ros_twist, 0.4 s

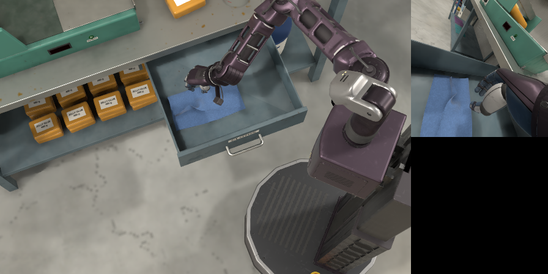R 513 -118 818, 0 0 -100, 100 9 0, 20, tips 12 23 104, 17 55 105, 3 56 105, -10 56 102, -23 57 91. Camera 147 504 2571, 15 -27 -95, -91 -41 -3

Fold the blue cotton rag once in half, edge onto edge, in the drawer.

twist: {linear: {x: 0.007, y: 0.012, z: -0.010}, angular: {x: 0.00, y: 0.00, z: -0.13}}
gripper: {position: 0.045}
thumb: {thumb_x: 0.000, thumb_y: -0.031, thumb_z: 0.000}
index: {index_x: 0.000, index_y: 0.032, index_z: -0.002}
middle: {middle_x: 0.001, middle_y: 0.032, middle_z: 0.002}
ring: {ring_x: 0.001, ring_y: 0.033, ring_z: -0.001}
little: {little_x: 0.001, little_y: 0.035, little_z: -0.002}
